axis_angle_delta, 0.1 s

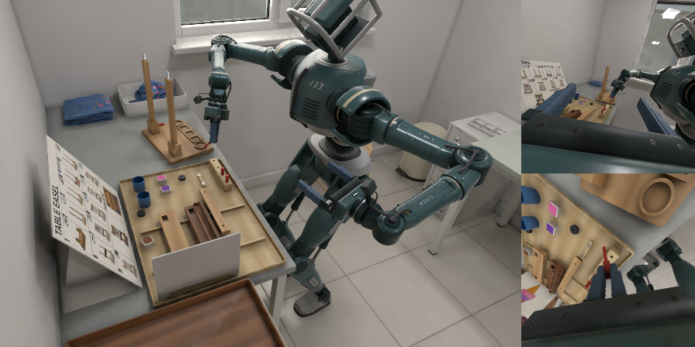R 394 -137 118, 22 32 -92, -62 -68 -38, 10. L 302 380 303, 34 -93 14, -94 -35 0, 110. Base. Camera 779 981 876, -37 -70 -61, -90 42 6

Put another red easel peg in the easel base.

right position: 0.0 -0.6 0.0; rotation: -0.53 -0.55 0.65 6.2; gripper: 0.0
left position: 0.0 0.0 0.0
base: 0.0 0.0 0.0
